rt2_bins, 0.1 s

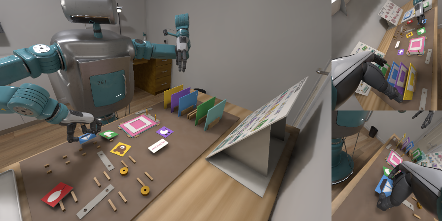R 429 -243 841, -3 -1 -100, 11 99 -1, 32, tips 15 15 110, 16 79 111, 6 45 63. L 442 256 1032, 0 0 -100, -76 65 0, 96, tips 15 12 123, 21 -106 124, 4 -106 125. Base. Camera 934 -351 1230, -59 62 -52, 71 70 4

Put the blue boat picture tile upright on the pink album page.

0 130 146 129 127 132 130 210 128 128 128 128 128 128 128 128 128 128 128 128 128 128 128 0 128 128 128 128 128 128 128 128 128 128 128 128
